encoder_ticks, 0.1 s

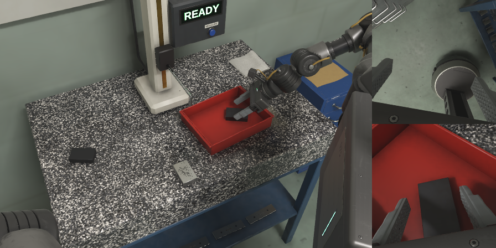R joints 92 100 -124 128 -17 -21 -96, 409 -478 46, 68 15 -71, 22 -98 0, 70. L joints 132 34 -135 85 -75 35 131, 565 386 267, 0 0 -100, 0 -100 0, 110. Torso joints 764. Camera 273 468 940, 23 -65 -72, -95 -32 -1
3094,3183,639,3505,1860,1805,954,70,3549,2438,508,3010,1195,2447,3541,110,764

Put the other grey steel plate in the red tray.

3113,3213,760,3561,1711,1807,1043,70,3548,2438,508,3008,1195,2447,3540,110,764
